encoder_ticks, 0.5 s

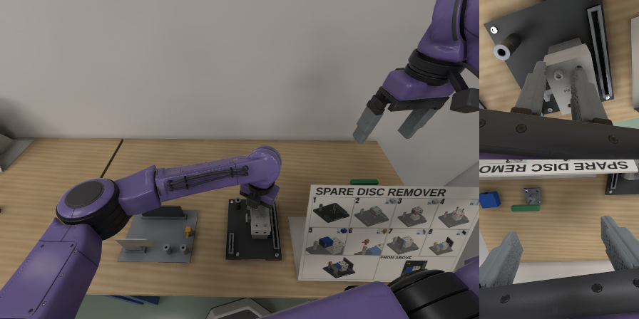R joints 169 81 48 115 10 -164 116, 353 -383 383, 0 0 -100, 10 99 0, 94. L joints 82 -5 88 83 -64 -107 -100, 392 -140 97, 1 1 -100, -68 -73 -1, 32. Torso joints 795. Base. Camera 126 -19 658, 63 -16 -76, -24 -97 0
3969,2973,2592,3352,2161,180,3368,94,2986,1992,3050,2998,1324,829,906,32,795,0,0,2048

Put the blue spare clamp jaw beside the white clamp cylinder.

3927,2994,2623,3369,2122,200,3289,50,3027,2000,3058,3011,1369,824,1045,32,796,0,0,2048
